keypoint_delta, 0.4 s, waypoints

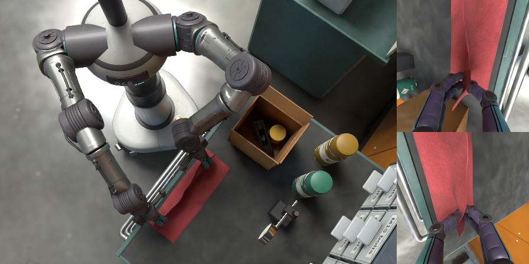R -103 1196 -16, 40 86 -31, 68 -51 -52, 0, tips 0 -5 97, 8 2 98, -8 3 98. L 19 1198 142, 33 88 -33, -69 47 55, 0, tips 0 5 97, 8 -4 98, -8 -3 98. Camera 1257, 0 98 19, 100 0 0

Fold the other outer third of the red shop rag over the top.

R507536494519487486522477483t500517491i500485492m500485492 L517526487502499500501499500t500483491i500513493m500514492
